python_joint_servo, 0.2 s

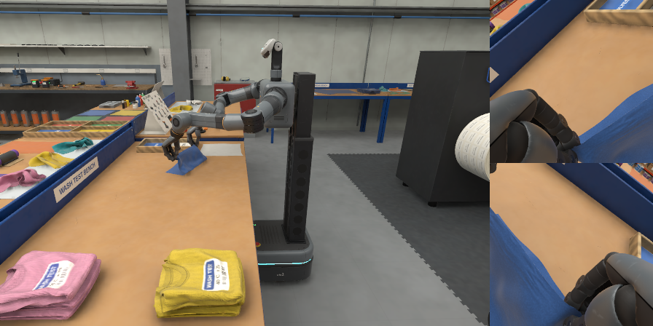R joints 68 33 -77 111 43 -85 96, 513 66 92, -15 6 -99, 99 -4 -15, 0, tips 14 46 121, 24 56 124, 6 56 124, -13 51 121. L joints 39 73 -43 104 78 -57 16, 593 279 95, -19 -7 -98, -91 39 14, 0, tips 14 -50 119, 24 -54 124, 6 -55 125, -13 -49 121. Torso joints 650. Base. Camera 299 1761 606, -4 -94 -35, -100 4 1
right.servo_j([1.180, 0.579, -1.346, 1.932, 0.749, -1.488, 1.672])
right.gripper.move(0.000)
right.move_thumb(0.014, 0.046, 0.121)
right.move_index(0.024, 0.056, 0.124)
right.move_middle(0.006, 0.056, 0.124)
right.move_ring(-0.013, 0.051, 0.121)
left.servo_j([0.674, 1.272, -0.757, 1.822, 1.369, -0.997, 0.286])
left.gripper.move(0.000)
left.move_thumb(0.014, -0.050, 0.119)
left.move_index(0.024, -0.054, 0.124)
left.move_middle(0.006, -0.055, 0.125)
left.move_ring(-0.013, -0.049, 0.121)
torso.move(0.650)
base.move(0.000, 0.000, 0.000)

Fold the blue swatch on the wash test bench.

right.servo_j([1.175, 0.566, -1.338, 1.861, 0.810, -1.466, 1.640])
right.move_thumb(0.021, 0.069, 0.109)
right.move_index(0.022, 0.038, 0.116)
right.move_middle(0.006, 0.048, 0.120)
left.servo_j([0.744, 1.180, -0.807, 1.715, 1.359, -1.069, 0.258])
left.move_thumb(0.021, -0.070, 0.109)
left.move_index(0.022, -0.036, 0.116)
left.move_middle(0.006, -0.044, 0.119)
left.move_ring(-0.013, -0.048, 0.121)
